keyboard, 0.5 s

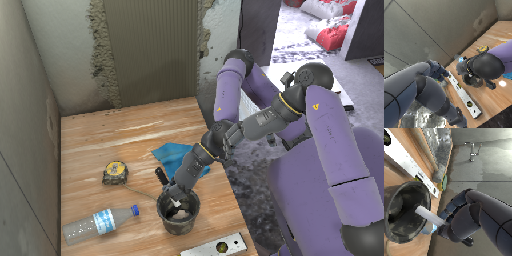R -56 780 557, -70 70 12, -25 -9 -96, 11, tips 17 19 106, 26 45 107, 7 45 107. L 131 596 538, 0 100 0, 97 0 24, 83, tips 17 11 104, 26 -92 107, 7 -92 107. Camera 933, 0 71 71, 100 0 0

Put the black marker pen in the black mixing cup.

R> d4 f52 s1 x11
